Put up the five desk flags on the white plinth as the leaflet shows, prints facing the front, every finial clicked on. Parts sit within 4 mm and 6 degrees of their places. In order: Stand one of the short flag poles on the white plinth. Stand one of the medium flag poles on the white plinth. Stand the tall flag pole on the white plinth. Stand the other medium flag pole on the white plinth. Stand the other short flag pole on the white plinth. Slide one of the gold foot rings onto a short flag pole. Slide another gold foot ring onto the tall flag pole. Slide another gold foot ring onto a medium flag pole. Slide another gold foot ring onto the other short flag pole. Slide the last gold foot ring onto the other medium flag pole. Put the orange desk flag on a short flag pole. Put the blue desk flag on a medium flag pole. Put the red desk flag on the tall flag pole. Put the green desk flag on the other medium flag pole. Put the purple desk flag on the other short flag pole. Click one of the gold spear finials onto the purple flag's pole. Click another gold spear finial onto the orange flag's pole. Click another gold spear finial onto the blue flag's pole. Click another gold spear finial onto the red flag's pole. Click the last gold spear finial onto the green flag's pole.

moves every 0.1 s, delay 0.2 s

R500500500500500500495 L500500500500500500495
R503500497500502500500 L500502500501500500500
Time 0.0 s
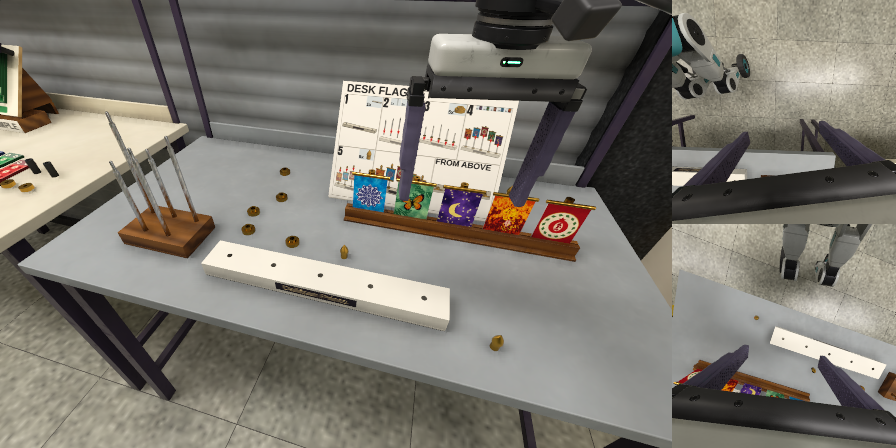C539 R541556332499600500400500510128e594512284 L375555299500600500400500510128e369506227 E505540

R509499492500505500487e511492491 L499504499504500500487e501501489
R516499485500508500500e519485483 L499507497507501499500e501502481
R521500479500511500490e525487479 L499509496508501499477
R524501477500513500500e527494478 L499511497509501499500
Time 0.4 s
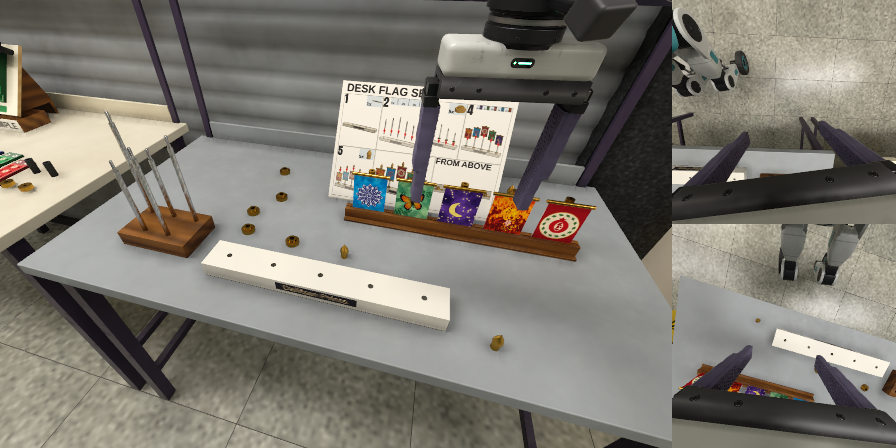C539 R544555329500600500401500515115e597510282 L375556299501600504400500510119e370507224 E505540

R526503476500514500491 L499512498510501499491
R527503475499514500500 L499512497511501498500
R528502475499514500490 L499511497511501498490
R527501475499514500500 L499511497510501499500
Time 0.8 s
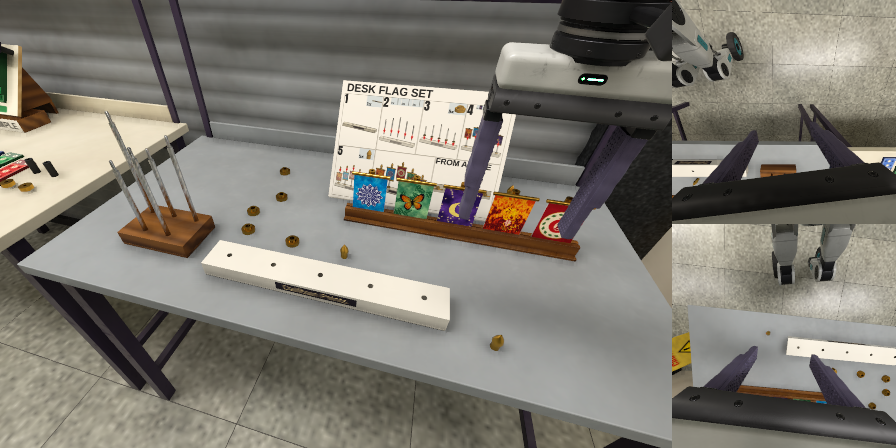C539 R555556319499600501406499535096e609507272 L375561298503598519401501512096e370509213 E505540

R527501475499514500490 L500511496510502499490
R527502474499514500500 L500511496511502498500
R526502473499514500491 L499510496511501498491
R526501474500514500500e519506470 L499510495510501499500
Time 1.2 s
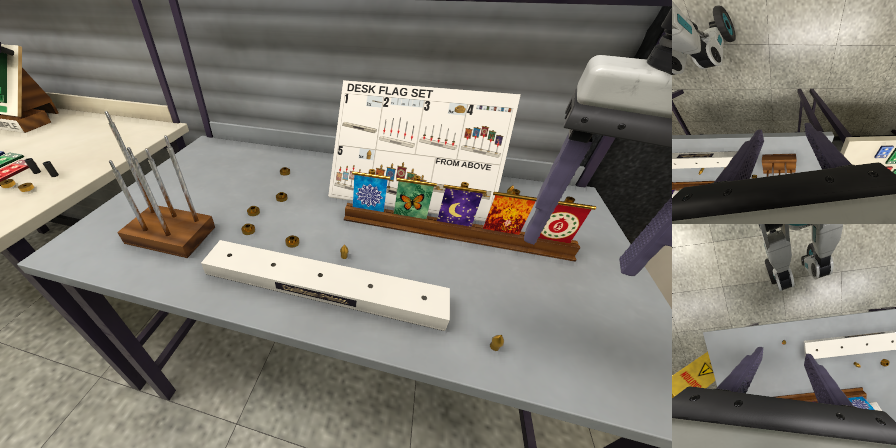C539 R567557307499600500416499554076e620510261 L374566296506594535401501514076e373513200 E505540

R526501474500514500490e518507469 L499511495510501499490
R527501473499515500500e516510471 L499512496510501499500
R528500474499514499491 L498512497511501499491
R527500475499514499500 L498511497511501499500
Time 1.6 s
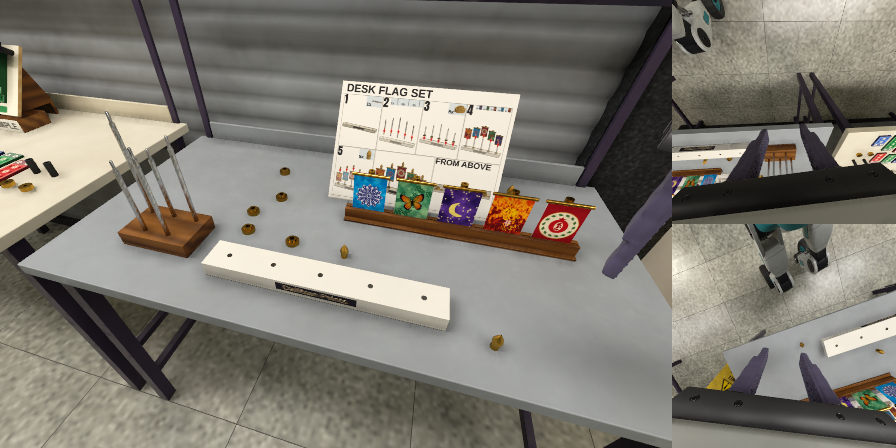C539 R579558295499600501430499572057e629514247 L374571294509586549401501516057e378519188 E505540

R526501475499514500493 L499510496510501498493
R524501477499513500500 L500509496509501498500
R521501480499511500497 L500508497508501499497
R515501485499509499500 L499507498506501500500
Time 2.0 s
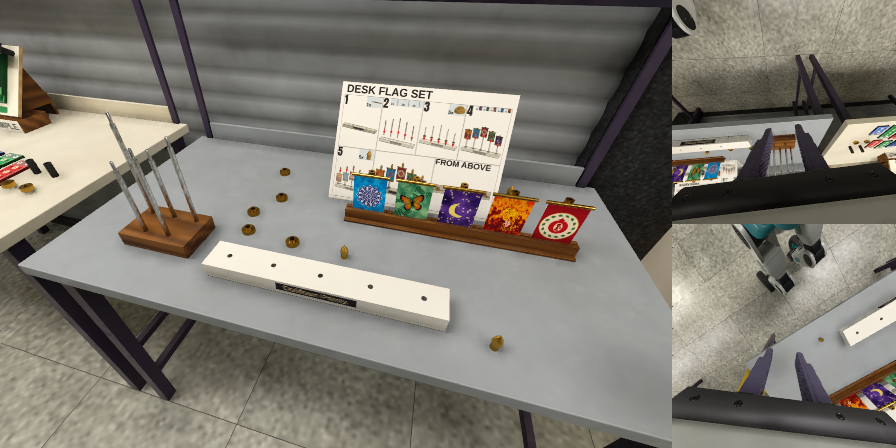C539 R591558284499600500448499585041e635521234 L373576293512577563402501518041e384528179 E505540

R510501490500506499500e502503487 L499504499504500500500
R506501494500503500500e500500491 L500502499502500499500
L500501499
R501500500 L500501500500500500500
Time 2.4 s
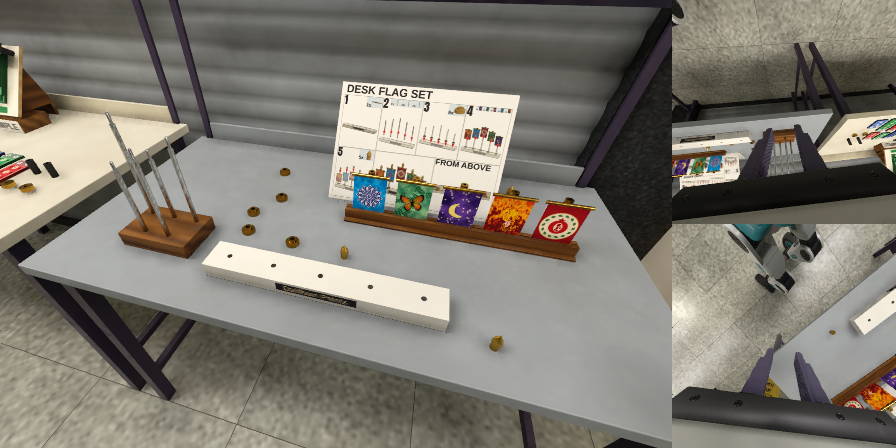C539 R597559278499600501458499591038e637525225 L373579292513571569402500519038e387534174 E505540

hold
L500500500
B500500503
B500500510
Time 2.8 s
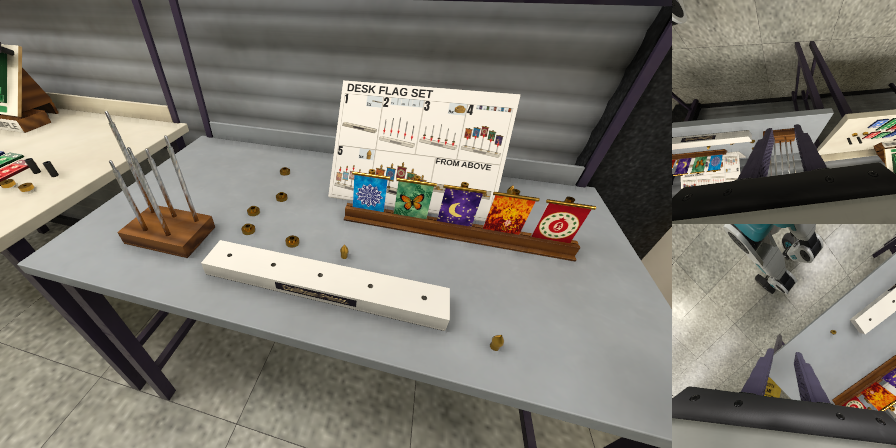C539 R597558278499600500458499591038e637525224 L373579292514571569402500519038e388535174 E505540

B500500520
L499500499 B500500530
R499500501 B500500539
B500500547
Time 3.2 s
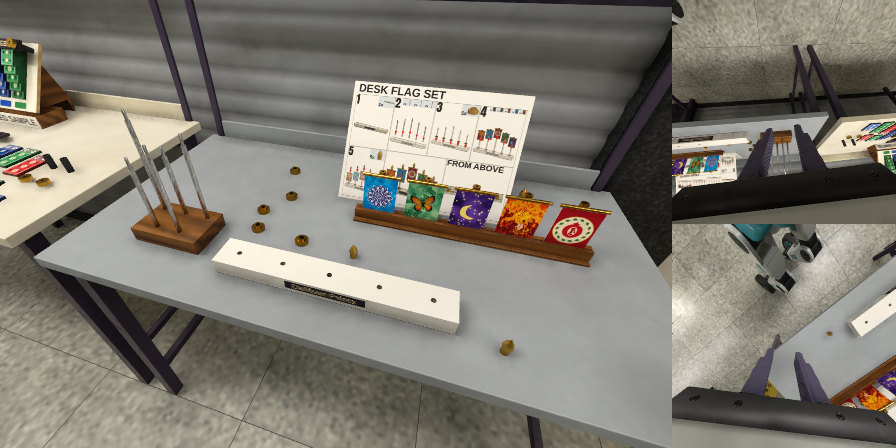C539 R597558278499600500458499591038e638525222 L373579292514571569402500519038e387535175 E505540

B500500554
B500500561
L500500499 B500500567
B500500572
